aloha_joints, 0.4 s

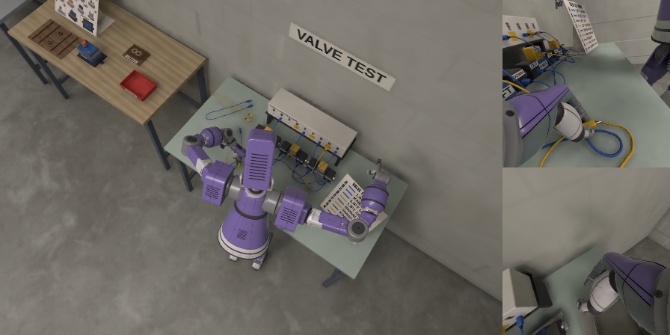R joints 61 101 -40 95 96 -66 78, 421 -522 324, 30 54 -79, 38 -82 -42, 14, tips 15 27 124, 15 68 125, 7 43 74, -10 40 66. L joints 76 55 -94 83 126 -61 -67, 347 205 17, -43 -6 -90, -14 99 0, 2, tips 15 -36 125, 16 -60 126, 6 -44 74, -10 -40 65. Torso joints 495. Base. Camera -582 -171 2198, 39 12 -91, 35 -94 2
[1.327, 0.964, -1.639, 1.453, 2.191, -1.065, -1.170, 0.02, 0.015, -0.036, 0.125, 0.016, -0.060, 0.126, 0.006, -0.044, 0.074, -0.010, -0.040, 0.065, 1.071, 1.769, -0.707, 1.652, 1.678, -1.144, 1.367, 0.14, 0.015, 0.027, 0.124, 0.015, 0.068, 0.125, 0.007, 0.043, 0.074, -0.010, 0.040, 0.066, 0.495, 0.000, 0.000, 0.000]

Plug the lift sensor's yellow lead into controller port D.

[1.322, 0.989, -1.644, 1.501, 2.175, -1.047, -1.151, 0.00, 0.018, -0.061, 0.115, 0.021, -0.034, 0.115, 0.007, -0.044, 0.069, -0.010, -0.040, 0.061, 1.072, 1.771, -0.707, 1.654, 1.679, -1.143, 1.368, 0.14, 0.015, 0.027, 0.124, 0.015, 0.068, 0.125, 0.007, 0.043, 0.074, -0.010, 0.040, 0.065, 0.495, 0.000, 0.000, 0.000]
